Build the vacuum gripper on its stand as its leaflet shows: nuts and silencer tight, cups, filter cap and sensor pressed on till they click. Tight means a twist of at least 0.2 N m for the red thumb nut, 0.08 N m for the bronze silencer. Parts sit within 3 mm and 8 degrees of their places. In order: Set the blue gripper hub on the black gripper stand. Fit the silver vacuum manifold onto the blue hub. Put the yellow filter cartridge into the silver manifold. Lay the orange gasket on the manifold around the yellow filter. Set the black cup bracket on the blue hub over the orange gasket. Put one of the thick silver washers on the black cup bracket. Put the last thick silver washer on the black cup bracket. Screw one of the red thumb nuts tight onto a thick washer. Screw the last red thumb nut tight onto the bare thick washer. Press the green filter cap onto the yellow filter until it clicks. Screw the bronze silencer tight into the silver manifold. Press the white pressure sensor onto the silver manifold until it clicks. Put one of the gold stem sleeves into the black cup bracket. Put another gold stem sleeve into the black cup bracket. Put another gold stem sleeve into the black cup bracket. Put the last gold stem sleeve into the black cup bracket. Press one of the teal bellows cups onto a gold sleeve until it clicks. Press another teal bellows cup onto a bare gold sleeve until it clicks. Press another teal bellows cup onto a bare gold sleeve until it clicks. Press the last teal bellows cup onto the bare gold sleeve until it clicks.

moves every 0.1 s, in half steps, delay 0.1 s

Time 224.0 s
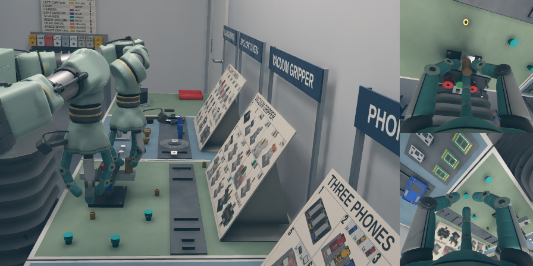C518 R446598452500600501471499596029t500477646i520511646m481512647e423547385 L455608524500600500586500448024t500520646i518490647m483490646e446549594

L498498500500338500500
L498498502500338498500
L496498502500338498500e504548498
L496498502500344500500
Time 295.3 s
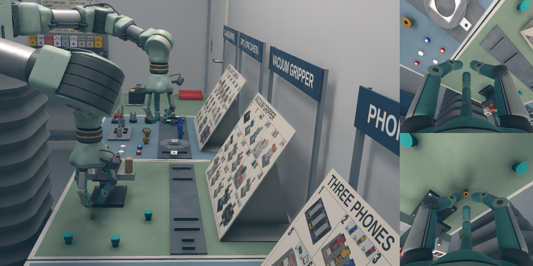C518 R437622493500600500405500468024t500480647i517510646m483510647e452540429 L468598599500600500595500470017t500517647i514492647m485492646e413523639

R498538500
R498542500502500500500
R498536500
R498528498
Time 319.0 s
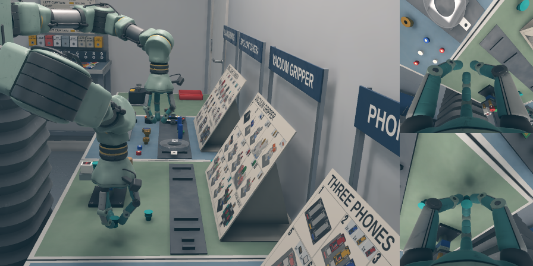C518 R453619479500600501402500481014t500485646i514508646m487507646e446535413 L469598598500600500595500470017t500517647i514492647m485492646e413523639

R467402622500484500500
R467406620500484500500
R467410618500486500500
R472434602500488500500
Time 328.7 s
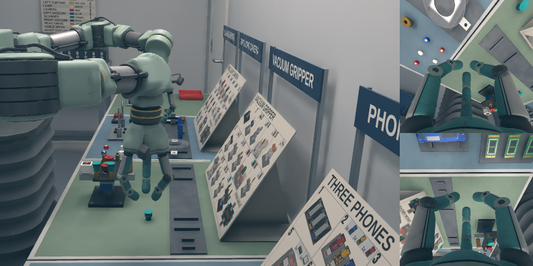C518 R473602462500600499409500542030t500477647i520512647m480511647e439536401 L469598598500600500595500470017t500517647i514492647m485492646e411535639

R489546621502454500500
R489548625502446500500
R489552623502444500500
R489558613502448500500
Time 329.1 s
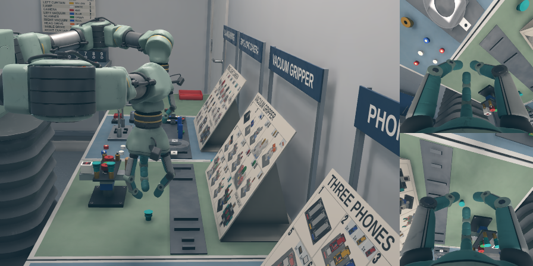C518 R472609481499600499401500516030t500477647i520512647m480512647e448540416 L469598598500600500595500470017t500517647i514492647m485492646e411535639

R490564599502454500500
R492566569502468498500
R494558540502480498500
R497540514
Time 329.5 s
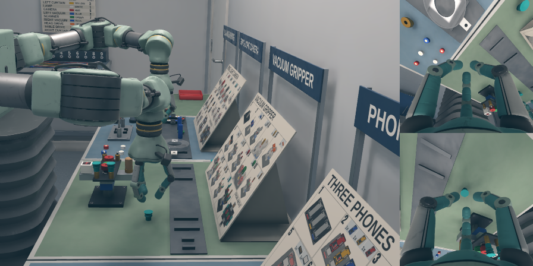C518 R471619494500600500400500496030t500477647i520512647m480512647e453546427 L469598599500600500595500470017t500517647i514492647m485492646e411535639

hold
R498506498
hold
R498498498500500500500
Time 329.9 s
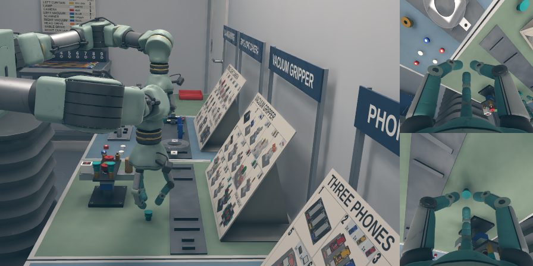C518 R471622495500600500400500494030t500477647i520512647m480512647e454548428 L469598598500600500595500470017t500517647i514492647m485492646e411535639

R498498498
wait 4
R498510498
R498524498
R498538498
R498542498500498500500
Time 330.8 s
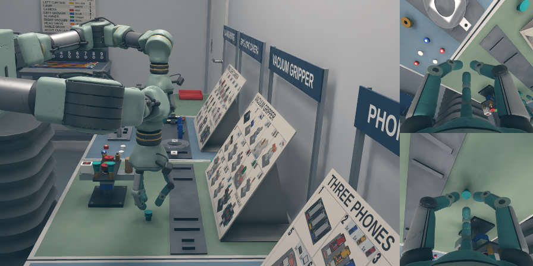C518 R471624495500600500400500494030t500477647i520512647m480512647e454550428 L469598598500600500595500470017t500517647i514492647m485492646e411535639

R498538496
R498528496
R498516498
hold
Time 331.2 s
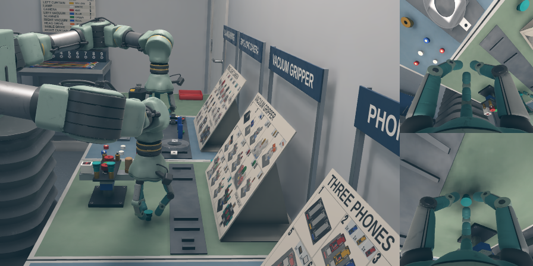C518 R471630494500600500400500493030t500477647i520512647m480512647e454553429 L469598598500600500595500470017t500517647i514492647m485492646e411535639

hold
hold
Rt500504500i496498500m504498500
Rt500505500i496497500m505497500
Rt500505500i496497500m505497500
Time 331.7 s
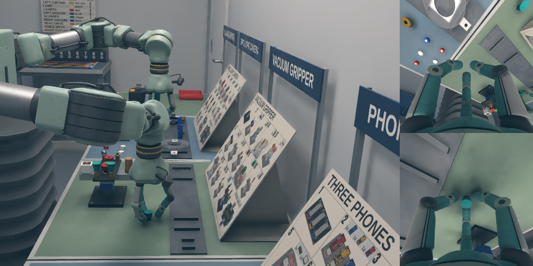C518 R471631495500600500400500493027t500479647i518511647m482511647e454553429 L469598598500600500595500470017t500517647i514492647m485492646e411535639

Rt500505500i496497500m505497500
Rt500505500i495497500m505497500
Rt500505500i495498500m505497500
Rt500502499i497499499m503498498
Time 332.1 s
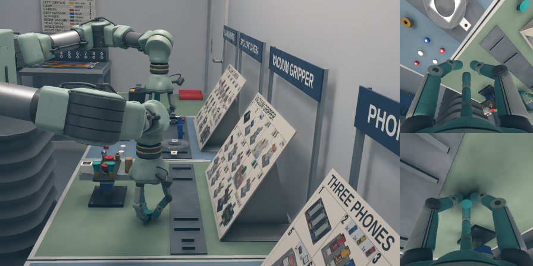C518 R471631495500600500400500493016t500484647i515508647m486508648e454553429 L469598598500600500595500470017t500517647i514492647m485492646e411535639

Rt500505497i493496496m507496495
Rt500508495i489494493m511494493
Rt500509495i489493493m512493493
R498494498i490494494
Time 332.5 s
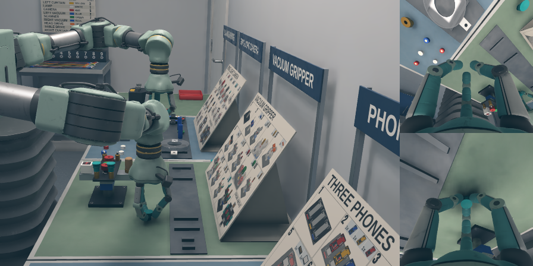C518 R471631495500600500400500493014t500485646i513508646m487507646e454553429 L469598598500600500595500470017t500517647i514492647m485492646e411535639

R498474498
R498446498m511494494
R496406500500494500500
R492378506500488500500
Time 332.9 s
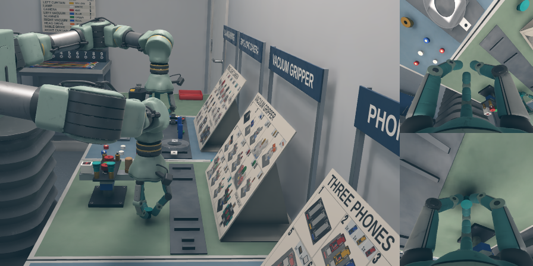C518 R471627495500600500400500493014t500485646i513508646m487507646e454549428 L469598598500600500595500470017t500517647i514492647m485492646e411535639

R480368527500480500500
R465374554500476500500
R447398585500472500500
R434424608500468500500
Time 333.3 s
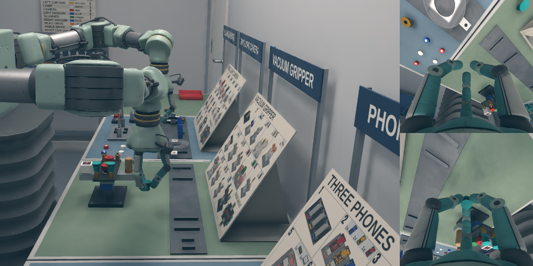C518 R468607499500600500401500484014t500485646i513508646m487508646e454536433 L469598598500600500595500470017t500517647i514492647m485492646e411535639

R425442621500468500500
R423452627500468500500
R421454627500468500500
R423460627500470500500
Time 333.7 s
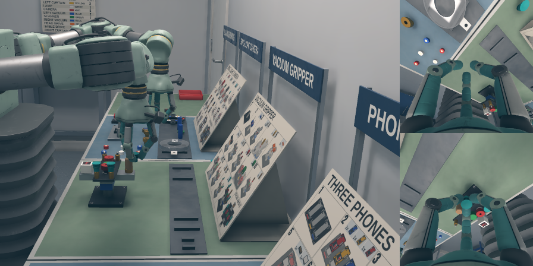C518 R458598518500600500406500467014t500485646i513508646m487508646e456531451 L469598599500600500595500470017t500517647i514492647m485492646e411535639

R425482619500474500500
R432508606500478500500
R452532575502484500500
R472542542502490500500
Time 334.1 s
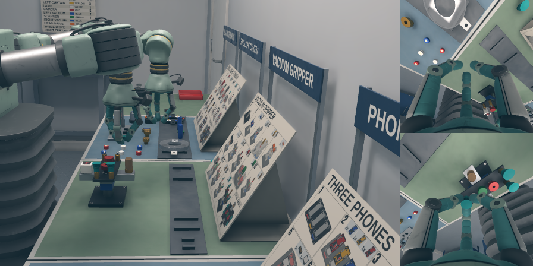C518 R447596537500600499411500454014t500485646i513508646m487508646e455530469 L469598599500600500595500470017t500517647i514492647m485492646e411535639

R489536515
L498496496
hold
hold
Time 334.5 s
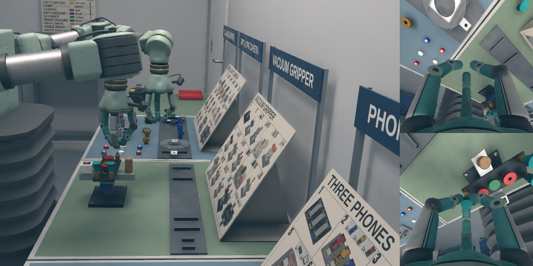C518 R445601540500600500413500451014t500485646i513508646m487508646e456533472 L469598598500600500595500470017t500517647i514492647m485492646e411535639

hold
hold
hold
hold
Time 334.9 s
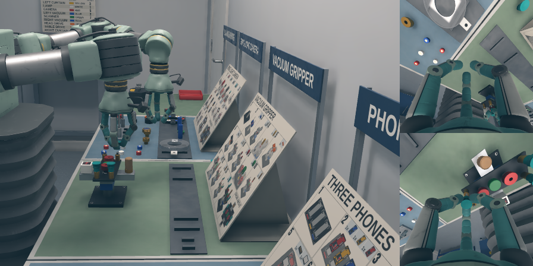C518 R445602541500600500413500451014t500485646i513508646m487508646e456533472 L469598599500600500595500470017t500517647i514492647m485492646e411535639

hold
R498500496
R500502496496500502500t500508497m510493495
R500506496
R500506496
R498506496
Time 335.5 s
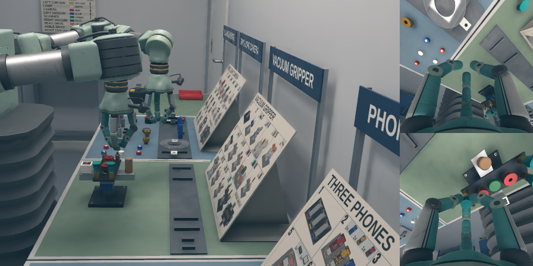C518 R445602540499600498413499451014t500485646i513507646m487507647e456534472 L469598598500600500595500470017t500517647i514492647m485492646e411535639

R498506496
R498508498
R498510498
R498512498
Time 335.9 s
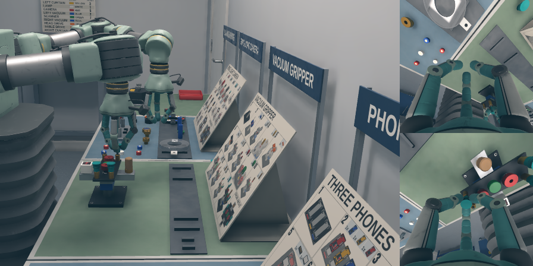C518 R445604540499600498413498451014t500485646i513507646m487507647e456535472 L469598598500600500595500470017t500517647i514492647m485492646e411535639

R498498498
hold
hold
R498496496
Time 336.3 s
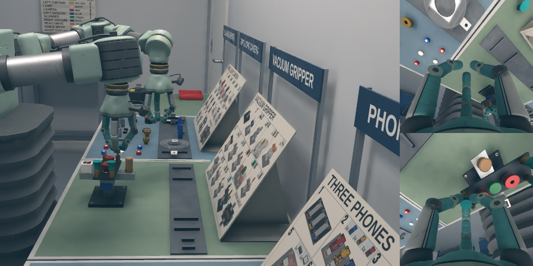C518 R445604540499600498413498451014t500485646i513507646m487507646e456535472 L469598599500600500595500470017t500517647i514492647m485492646e411535639

hold
hold
hold
R498500498502500498500
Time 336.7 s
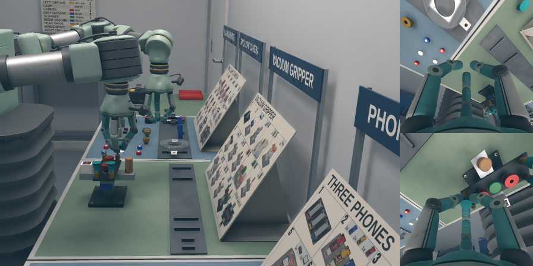C518 R445604540499600498413498451014t500485646i513507646m487507647e456534472 L469598598500600500595500470017t500517647i514492647m485492646e411535639

R498500498504500498500
R498504498504500496500
R498508498
R498512498t500509496i491493495m511494494
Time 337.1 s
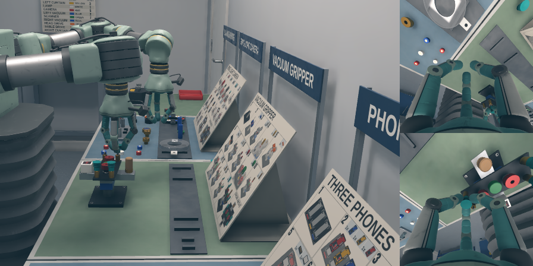C518 R445604540501600500413501451014t500485646i513507646m487507646e456535472 L469598599500600500595500470017t500517647i514492647m485492646e411535639

R496514498
hold
R498498496500500500500
hold
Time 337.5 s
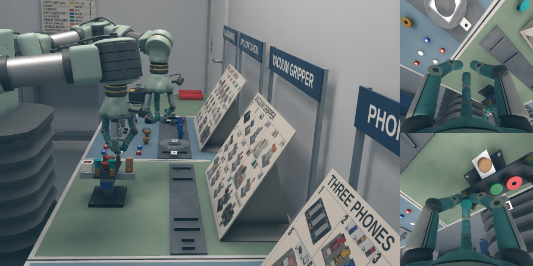C518 R445605541501600500413501451014t500484647i514507646m488507646e456535472 L468598599500600500595500470017t500517647i514492647m485492646e411535639

hold
R498498496
hold
hold
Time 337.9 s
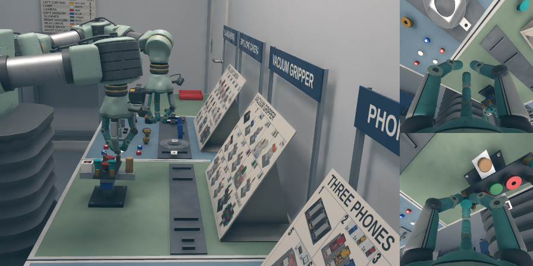C518 R445605541501600500413501451014t500484647i514507646m488507646e456535472 L469598599500600500595500470017t500517647i514492647m485492646e411535639

hold
R496502494
R496508494i490495495m509494495
R496512494500500502500
hold
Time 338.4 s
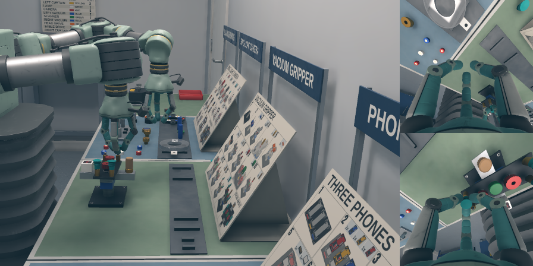C518 R445605541501600500413501451014t500484646i513507646m487507646e456535472 L469598599500600500595500470017t500517647i514492647m485492646e411535639

hold
hold
hold
hold
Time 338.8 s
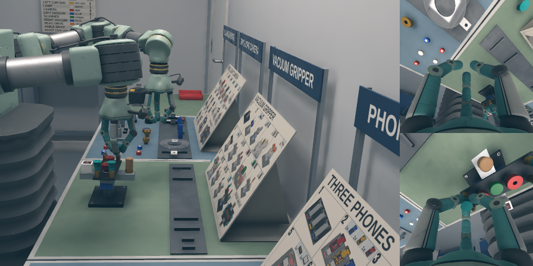C518 R445606540500600500413500451009t500487645i511506645m489506645e456537471 L469598598500600500595500470017t500517647i514492647m485492646e411535639

hold
R496492496
R498486498498500500500
R500482500486500499500
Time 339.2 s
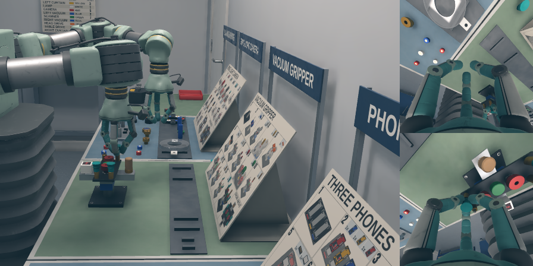C518 R445606540500600500413500451009t500487645i511506645m489505645e456536471 L469598599500600500595500470017t500517647i514492647m485492646e411535639

R500482506476500497500t500507496i494495496m508496497
R500488506476500497500
hold
hold
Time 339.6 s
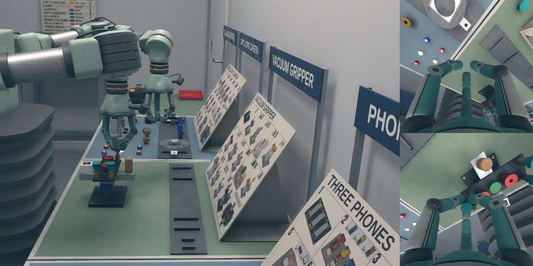C518 R445604541501599488413495451009t500488645i512505645m490506646e454532479 L468598599500600500595500470017t500517647i514492647m485492646e411535639

hold
Ri492496496m507495496
hold
hold
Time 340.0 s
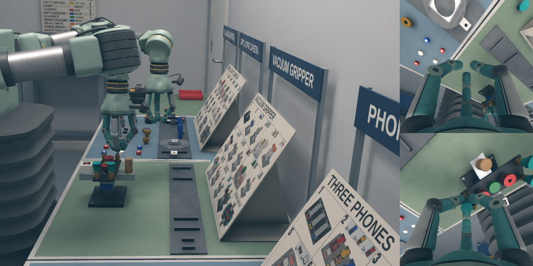C518 R445604541501599488413495452009t500488645i512506645m490506646e454532479 L469598598500600500595500470017t500517647i514492647m485492646e411535639

hold
hold
hold
hold
R498498496506500502500
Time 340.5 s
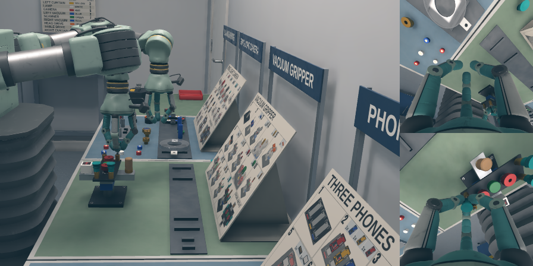C518 R445604541501599488413495452009t500488645i512506645m490506646e454532479 L469598599500600500595500470017t500517647i514492647m485492646e411535639

R496502494514500505500
R496506492523500509500
R496508492521500509500
R498508494
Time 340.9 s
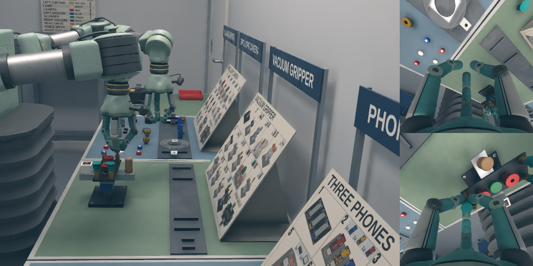C518 R445605540497600498413497451009t500488645i512506645m490506646e456535473 L469598598500600500595500470017t500517647i514492647m485492646e411535639

R498506496t500506497i492497497m507494496
R496506500
R496508500
R498510498
